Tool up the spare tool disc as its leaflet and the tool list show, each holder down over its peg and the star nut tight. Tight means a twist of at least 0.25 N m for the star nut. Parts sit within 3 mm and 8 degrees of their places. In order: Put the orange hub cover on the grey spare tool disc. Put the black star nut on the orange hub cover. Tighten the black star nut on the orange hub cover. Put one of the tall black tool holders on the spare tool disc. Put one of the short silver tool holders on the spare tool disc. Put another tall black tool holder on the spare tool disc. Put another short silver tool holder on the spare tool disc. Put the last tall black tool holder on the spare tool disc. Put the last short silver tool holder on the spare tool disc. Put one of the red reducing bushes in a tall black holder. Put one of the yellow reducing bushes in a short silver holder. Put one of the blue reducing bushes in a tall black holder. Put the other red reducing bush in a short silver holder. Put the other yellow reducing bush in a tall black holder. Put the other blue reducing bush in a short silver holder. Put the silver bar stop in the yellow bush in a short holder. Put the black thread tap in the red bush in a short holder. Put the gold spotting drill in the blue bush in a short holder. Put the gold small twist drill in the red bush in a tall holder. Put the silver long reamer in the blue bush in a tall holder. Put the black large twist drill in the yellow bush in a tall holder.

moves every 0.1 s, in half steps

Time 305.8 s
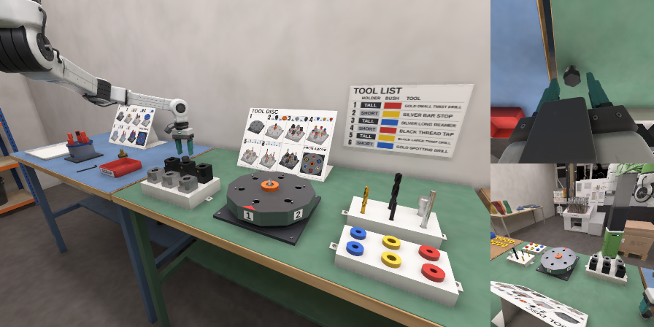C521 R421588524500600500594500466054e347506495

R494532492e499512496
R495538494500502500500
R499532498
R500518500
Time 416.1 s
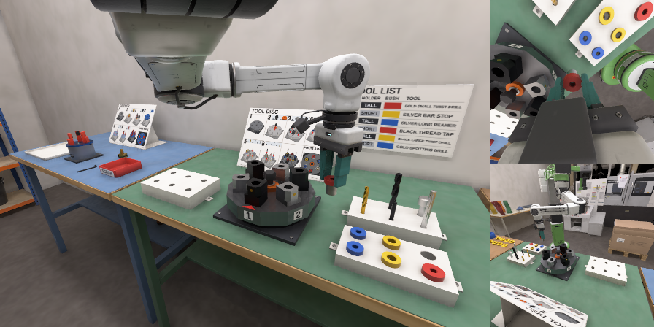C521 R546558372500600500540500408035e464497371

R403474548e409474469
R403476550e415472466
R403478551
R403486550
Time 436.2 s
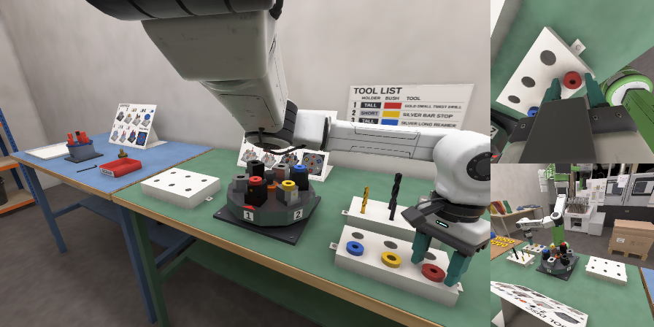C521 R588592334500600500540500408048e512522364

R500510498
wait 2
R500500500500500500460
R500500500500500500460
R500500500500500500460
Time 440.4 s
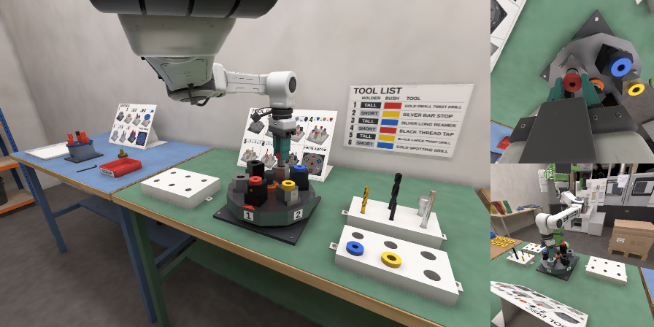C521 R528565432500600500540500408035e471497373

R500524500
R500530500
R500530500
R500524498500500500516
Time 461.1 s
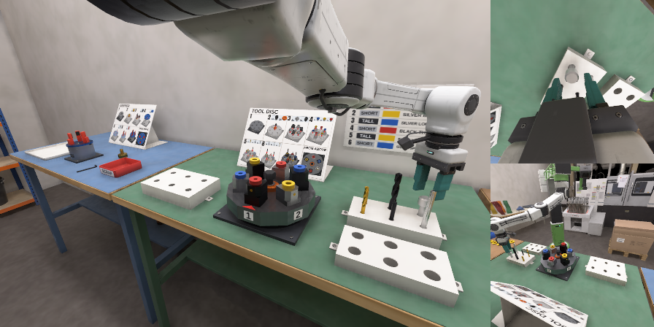C521 R618577382500600500515500401045e540502360

hold
R498516500
R498532502
R500536502
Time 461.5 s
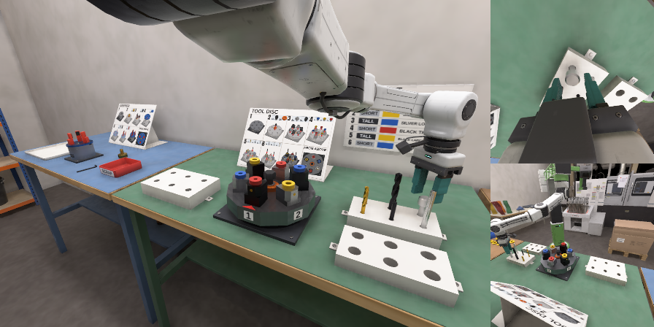C521 R618581383500600500515500401045e541504359

R500528500
R500516498
hold
hold
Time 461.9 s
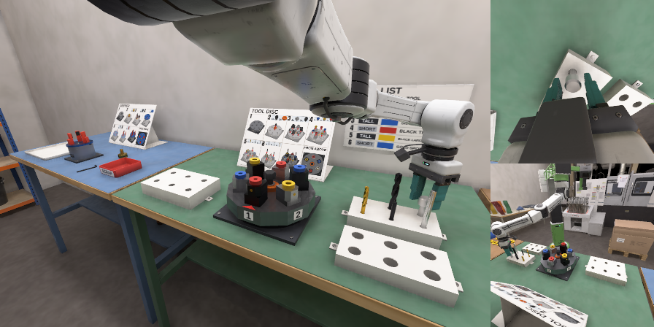C521 R618584383500600500515500401045e542506358

R500498500500500500460
R500498500500500500460
R500498500500500500460
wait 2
R500500500500500500460
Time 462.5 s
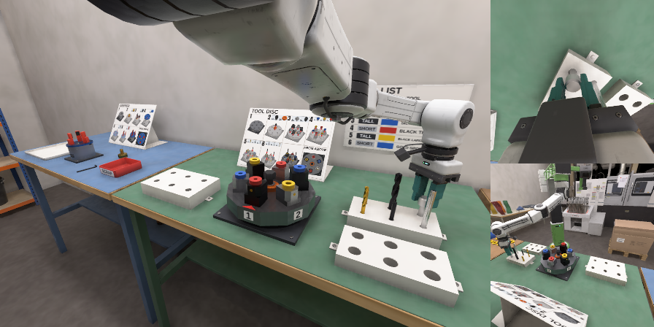C521 R618584383500600500515500401030e542506358

hold
hold
R500496500
R500476500
R500452500
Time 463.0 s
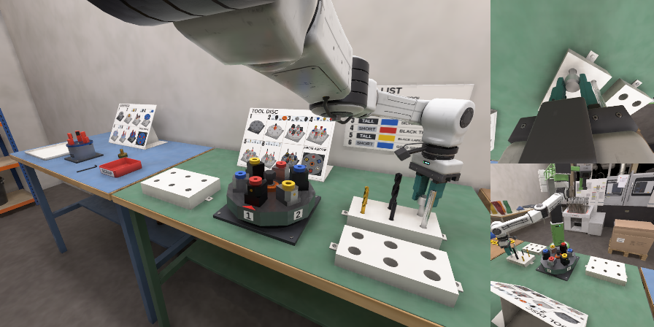C521 R618583383500600500515500401029e542505359

R498432500e481464522
R492424499e478460526
R470420503e458462536
R448424505e434468542
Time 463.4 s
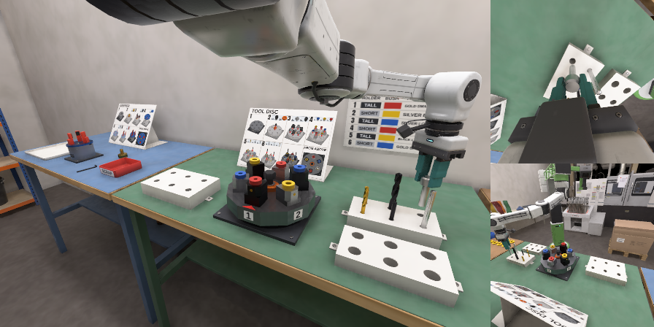C521 R615567383500600500515500401029e536497365

R426434509e416476543
R414446509e403482539
R406456510e403482535
R402462511
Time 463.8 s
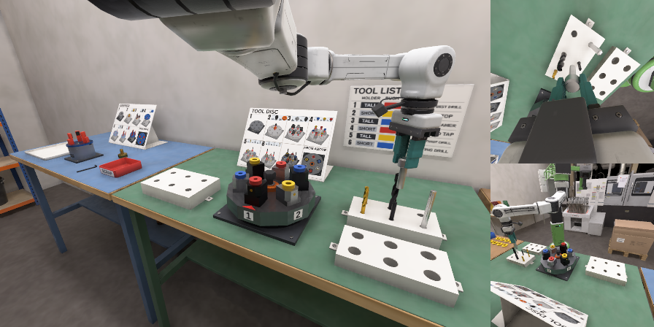C521 R600556385500600501515501401029e516493373

R400466509
R398468510
R399472512
R397476512e401486503
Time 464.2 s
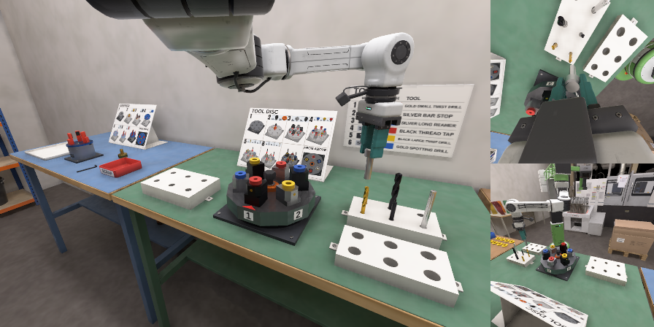C521 R576549387500600500515500401029e494492377

R397478512
R397480512
R399484512
R398486510e403496479
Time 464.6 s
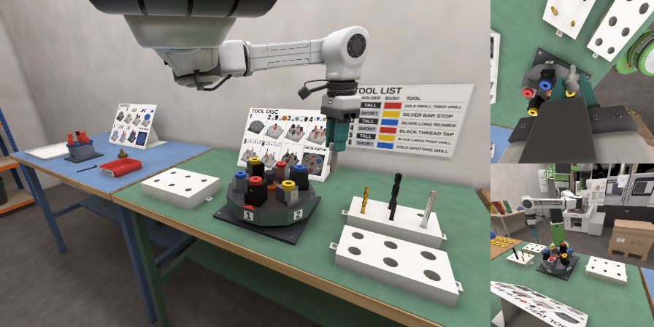C521 R554545390500600500515500401029e473490375

R396492510e406492474
R399502512e411498469
R414516509e425508468
R434528506
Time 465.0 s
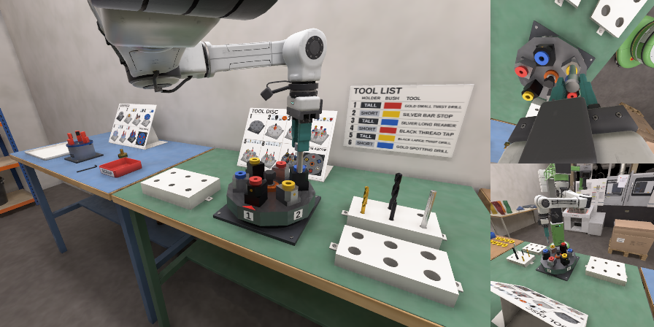C521 R533545392500600500515500401029e454490368

R464534502
R486532502
R498520500
hold
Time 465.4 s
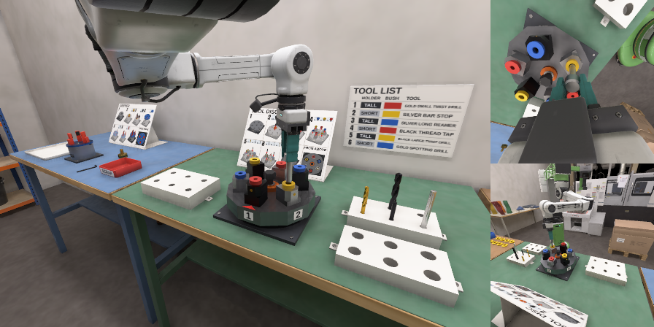C521 R528552393500600500515500401029e450494366

hold
hold
R500504500
R500512500
R500522500
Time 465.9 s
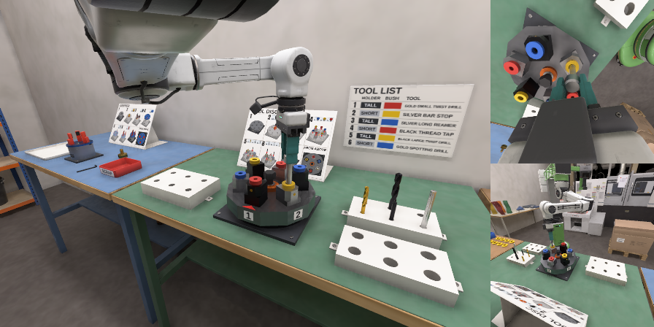C521 R528554393500600500515500401029e450495365

R500526498
R500534498
R500538500
R500532500e499514496
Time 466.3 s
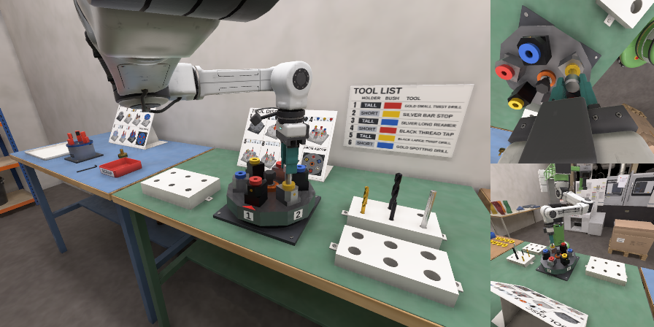C521 R528561393500600500514500401029e450499364

R500520498e500506498
R500510498e498502498
hold
R500504500
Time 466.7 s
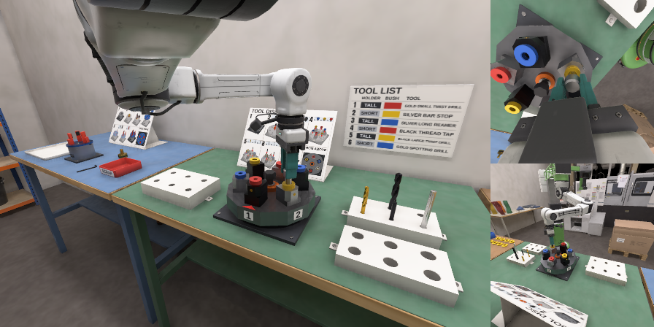C521 R527563393500600500515500401029e450500364

hold
R500498500500500500500
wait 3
R500500500500500500516
hold
hold
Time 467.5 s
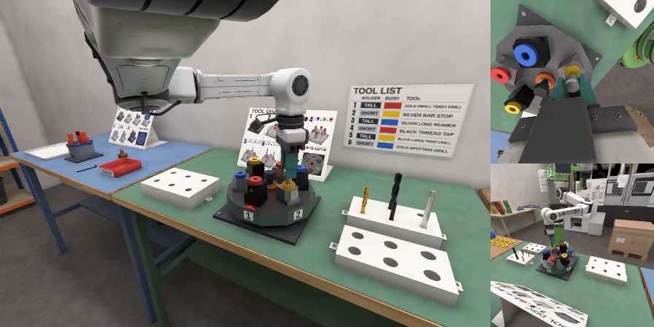C521 R527563393500600500514500401029e450500364

hold
hold
hold
R500498498
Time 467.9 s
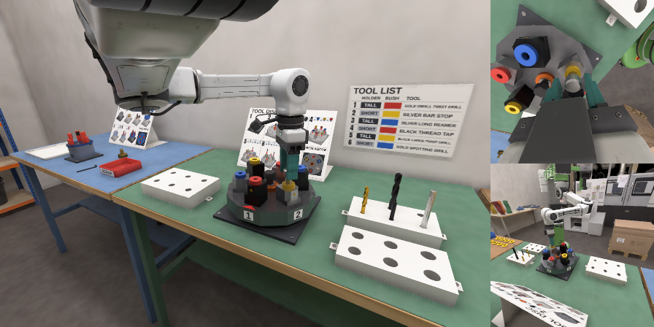C521 R527564393500600500514500401045e450500364

R502480498
R504458499
R518452497500512500500
R535458492500526500480
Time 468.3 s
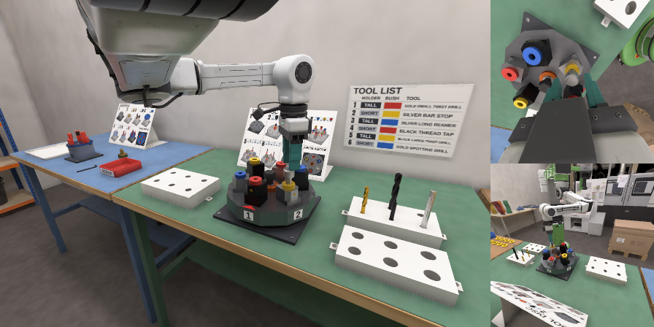C521 R530556392500600500508500400045e451496366

R565476487500546500500
R588494482500566500500e577484535
R602508480500574500500e587490533
R602516480500576500500e594498528
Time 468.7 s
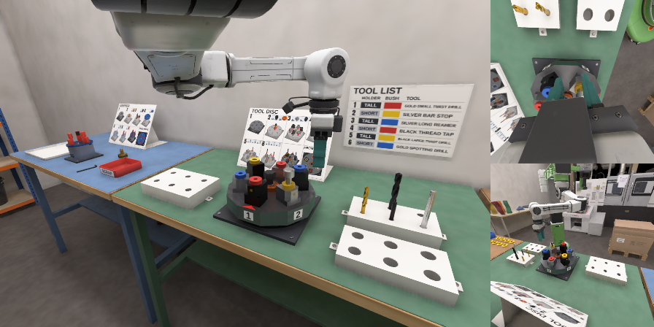C521 R549555388500600500461500408032e466493372

R602522478500576500500e591506521
R602524478500574498500e592508514
R600528478500574498500e595506510
R598530481502574500500
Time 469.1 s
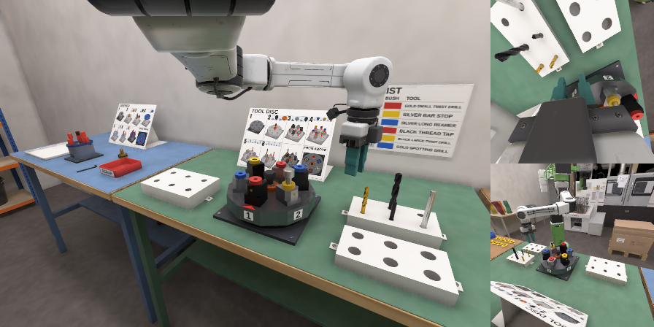C521 R571561384500600499417499444025e487494376

R598534481502572498500
R596538481500570498500
R586544483500564500500
R573550485502554500500e576516483
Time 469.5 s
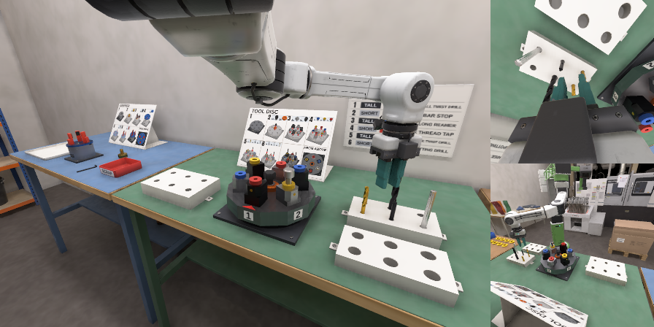C521 R591570380499600500400499491025e508498374

R547546490502534498500e548516485
R522538496500516498500e523516490
R506524499500506498500
hold
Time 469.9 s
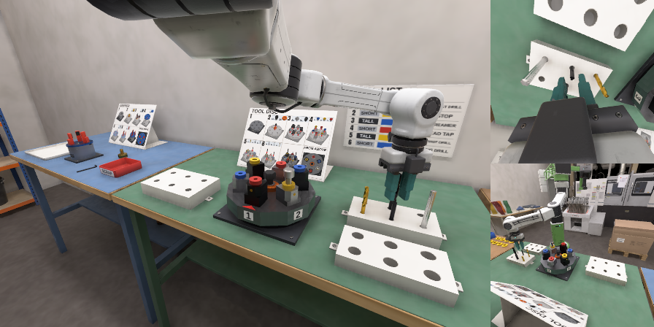C521 R596577379500600500400500503025e515501372

R500500500
hold
hold
R500512500
R500528500
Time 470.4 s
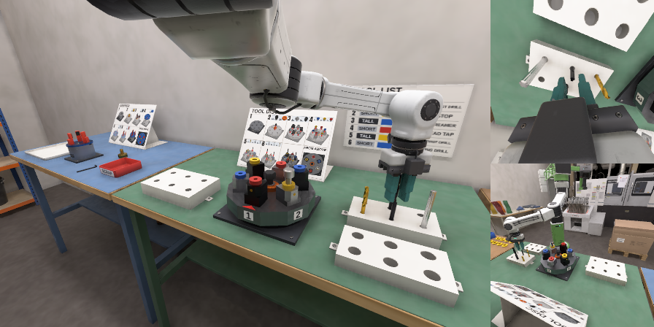C521 R596579379500600500400500503025e515502371

R500534500
R500530500
R500518500
hold
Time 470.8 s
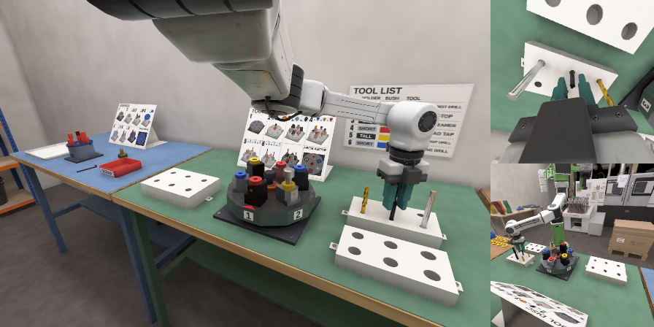C521 R596584379500600500400500503025e516505370

hold
R500500500500500500475
hold
hold
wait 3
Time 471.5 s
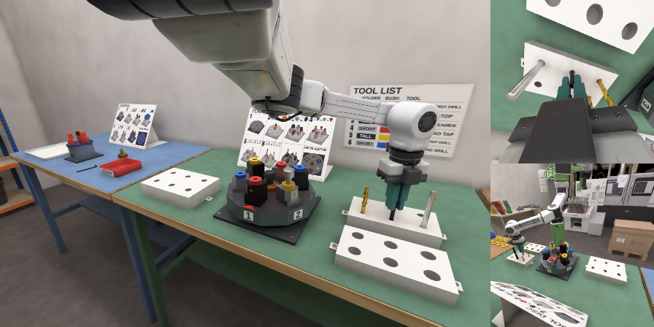C521 R596584379500600500400500503010e516505370

hold
hold
R500490500
R500466500
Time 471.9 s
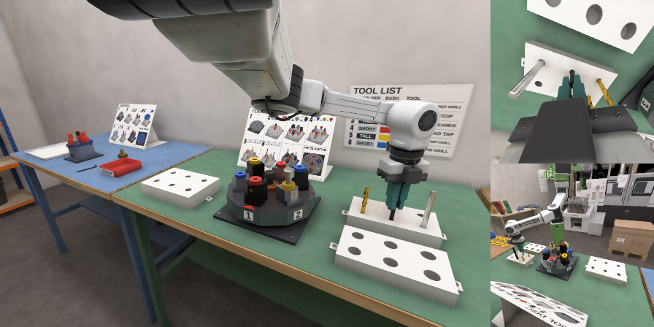C521 R596583379500600500400500503009e516505370

R500440500
R498424500e493456516
R491414506
R477408518
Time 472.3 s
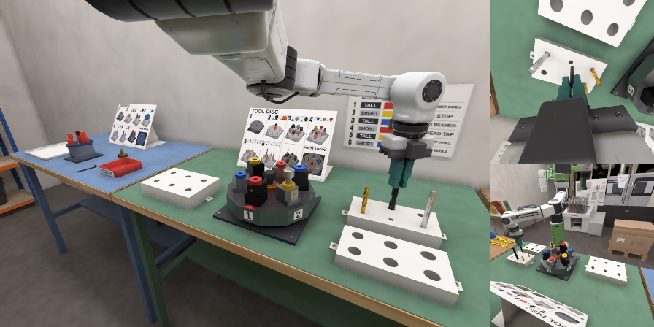C521 R594566380501600500400501503009e513497373

R459410534
R443424547
R428442555e433464514
R422458563e431470510
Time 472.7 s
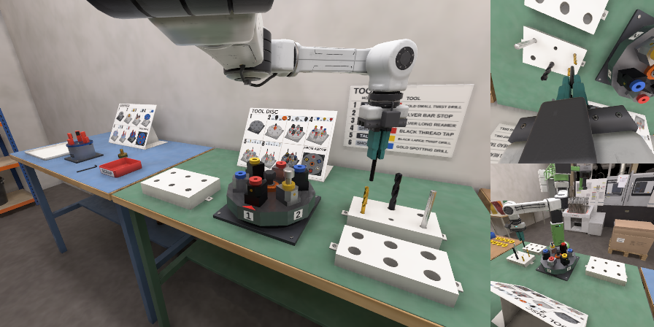C521 R581551391501600500400501503009e501488377

R416470567e430478506
R414480568
R414482568
R414486568
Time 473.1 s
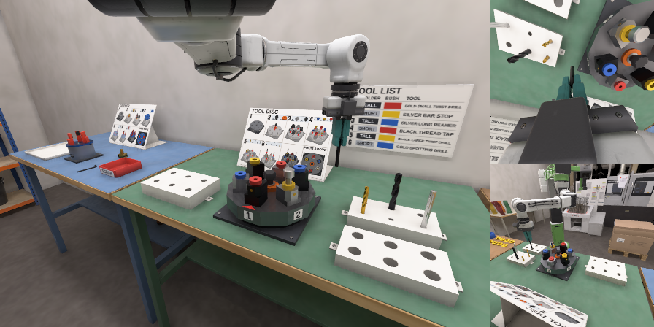C521 R562546406500600500400500503009e486485377

R414488568
R414490568e450488495
R414492568e459486495
R414496568e460492493
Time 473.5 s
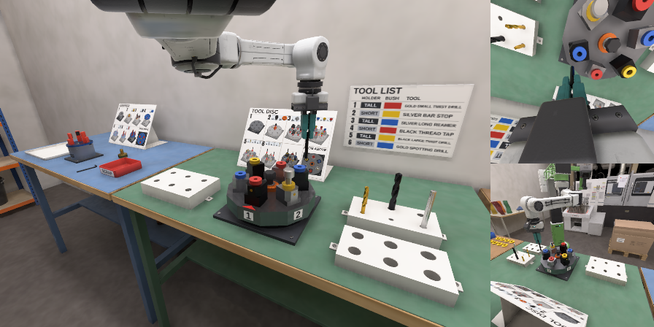C521 R544545421500600499400500503009e475483376

R418504565
R425516558
R443526545
R468532526
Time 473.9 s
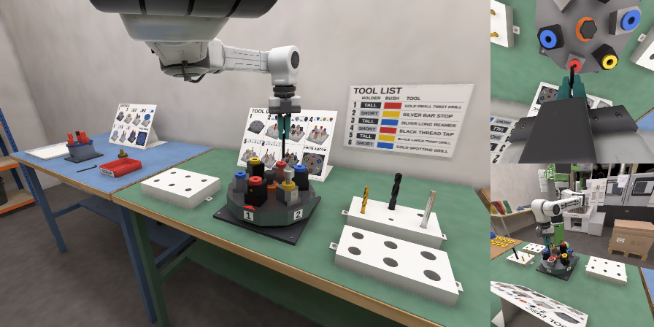C521 R529549432500600500400501503009e470485375

R489530508
R498516502
R500504500
hold
hold
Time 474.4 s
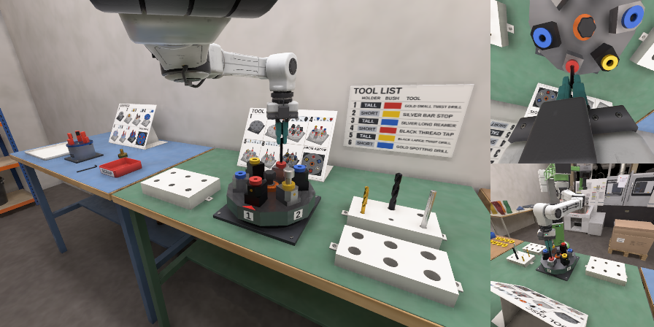C521 R529552432500600500400500503009e470487374

R500506500
R502514500
R502522500
R500528498
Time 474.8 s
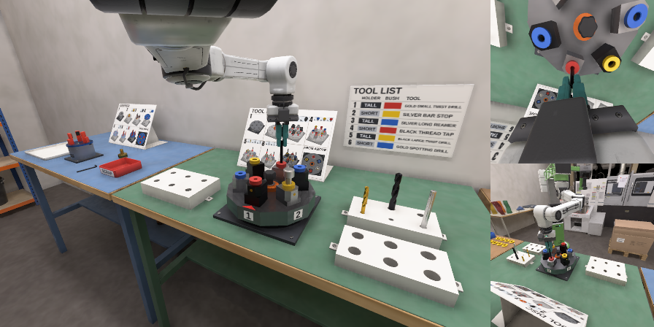C521 R529554433500600500400500503009e471489374

R500534498
R500538500e506514499
R500534500
R500522500
